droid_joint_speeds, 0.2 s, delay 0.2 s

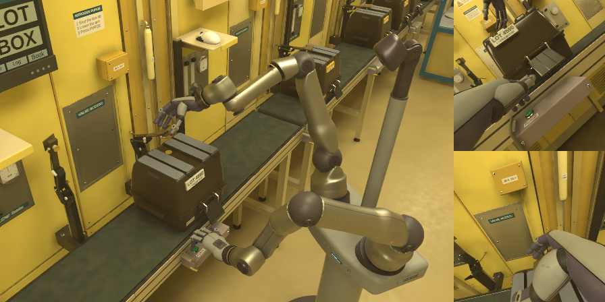R joints 2 8 108 -83 34 147, 592 -408 1135, 70 23 -67, 22 -97 -10, 79, tips 17 4 137, 27 99 138, 6 99 138, -16 99 134. L joints -19 65 109 -45 -45 -6, 536 -143 745, 20 -45 -87, -35 80 -49, 0, tips 71 -105 88, 27 -98 126, 6 -103 133, -16 -96 127. Camera 917 872 1940, -33 -75 -57, -92 39 2

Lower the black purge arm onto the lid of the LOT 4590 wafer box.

[0.06, 0.03, 0.19, -0.11, -0.09, 0.22, 0.25, 0.000, 0.000, 0.000, 0.000, 0.000, 0.000, 0.000, 0.000, 0.000, 0.001, 0.000, -0.005, 0.00, 0.00, 0.00, 0.00, 0.00, 0.00, 1.00, 0.000, 0.000, 0.000, 0.000, 0.000, 0.000, 0.000, 0.000, 0.000, 0.000, 0.000, 0.000]
